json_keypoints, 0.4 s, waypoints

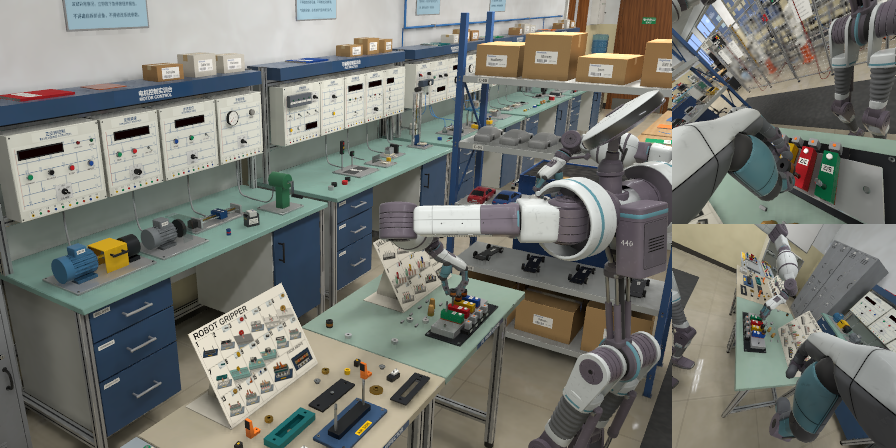R 598 -401 383, 0 0 -100, 17 99 0, 22, tips 24 29 133, 25 88 135, 9 54 92. L 514 164 132, 0 1 -100, 36 93 1, 17, tips 22 -39 153, 34 -76 154, 9 -75 154. Base. Camera -1105 1653 1169, 81 -49 -34, -52 -86 0
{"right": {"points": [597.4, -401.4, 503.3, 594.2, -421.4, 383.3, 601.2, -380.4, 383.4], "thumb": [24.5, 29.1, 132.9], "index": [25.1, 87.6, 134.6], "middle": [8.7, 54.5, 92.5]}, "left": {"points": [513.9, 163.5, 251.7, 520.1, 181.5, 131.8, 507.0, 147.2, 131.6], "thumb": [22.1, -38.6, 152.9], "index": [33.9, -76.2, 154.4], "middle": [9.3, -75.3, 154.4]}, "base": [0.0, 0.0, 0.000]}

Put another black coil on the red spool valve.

{"right": {"points": [597.9, -401.0, 504.0, 594.3, -421.3, 384.0, 601.4, -380.0, 384.1], "thumb": [24.6, 28.4, 133.8], "index": [25.0, 87.6, 134.5], "middle": [8.7, 53.8, 92.2]}, "left": {"points": [514.0, 164.1, 247.7, 517.1, 174.4, 127.7, 509.3, 154.0, 127.7], "thumb": [23.0, -54.5, 148.1], "index": [32.6, -69.4, 152.3], "middle": [8.5, -67.2, 150.8]}, "base": [0.1, -0.1, 0.000]}
